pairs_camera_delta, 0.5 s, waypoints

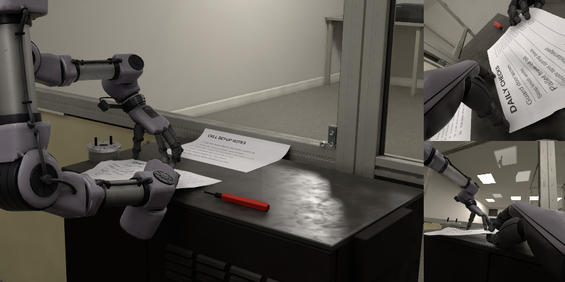R -147 92 1593, -21 22 95, 41 -86 29, 14, tips 21 42 123, 22 62 125, 5 80 125, -14 80 122, -35 80 110. L -153 46 1824, 4 96 29, -85 -12 52, 96, tips 12 11 123, 26 -104 125, 5 -105 125, -16 -104 122, -39 -100 105. Base. Camera 515, 1 -97 -25

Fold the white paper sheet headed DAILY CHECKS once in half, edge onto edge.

R: position x=+0 y=+0 z=+0 grip=-14 thumb thumb_x=+0 thumb_y=+4 thumb_z=-1 index index_x=-1 index_y=-15 index_z=-4 middle middle_x=+0 middle_y=+0 middle_z=+0 ring ring_x=+0 ring_y=+0 ring_z=+0 | L: position x=+0 y=+1 z=+0 rotation rx=-0.1 ry=+0.0 rz=-0.1 thumb thumb_x=+0 thumb_y=-1 thumb_z=+1 index index_x=+0 index_y=+0 index_z=+0 middle middle_x=+0 middle_y=+1 middle_z=+1 ring ring_x=+0 ring_y=+0 ring_z=+0 little little_x=-1 little_y=-2 little_z=-1
